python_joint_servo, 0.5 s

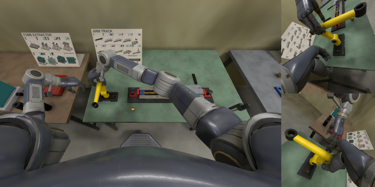R joints -26 65 -57 39 71 -59 -38, 461 272 191, 0 0 -100, 0 100 0, 49, tips 15 14 125, 24 78 125, 6 79 125, -9 40 66, -22 39 60. L joints 75 47 -58 64 75 -89 -84, 443 429 133, -1 0 -100, -50 86 1, 32, tips 15 -23 125, 23 -70 125, 6 -70 126, -10 -40 66, -21 -39 59. Torso joints 753. Base. Head 0 62. Camera 99 3 745, 47 0 -88, 0 -100 0
right.servo_j([-0.457, 1.143, -0.996, 0.685, 1.247, -1.027, -0.661])
right.gripper.move(0.049)
right.move_thumb(0.015, 0.014, 0.125)
right.move_index(0.024, 0.078, 0.125)
right.move_middle(0.006, 0.079, 0.125)
right.move_ring(-0.009, 0.040, 0.066)
right.move_little(-0.022, 0.039, 0.060)
left.servo_j([1.302, 0.820, -1.015, 1.124, 1.307, -1.553, -1.460])
left.gripper.move(0.032)
left.move_thumb(0.015, -0.023, 0.125)
left.move_index(0.023, -0.070, 0.125)
left.move_middle(0.006, -0.070, 0.126)
left.move_ring(-0.010, -0.040, 0.066)
left.move_little(-0.021, -0.039, 0.059)
torso.move(0.753)
base.move(0.000, 0.000, 0.000)
head.move(0.000, 1.083)

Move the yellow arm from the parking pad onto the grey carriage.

right.servo_j([-0.457, 1.143, -0.995, 0.685, 1.245, -1.025, -0.660])
right.gripper.move(0.036)
right.move_thumb(0.015, 0.022, 0.125)
right.move_index(0.024, 0.071, 0.125)
right.move_middle(0.006, 0.072, 0.125)
right.move_ring(-0.009, 0.041, 0.066)
left.gripper.move(0.033)
left.move_index(0.024, -0.070, 0.125)
head.move(0.001, 1.081)
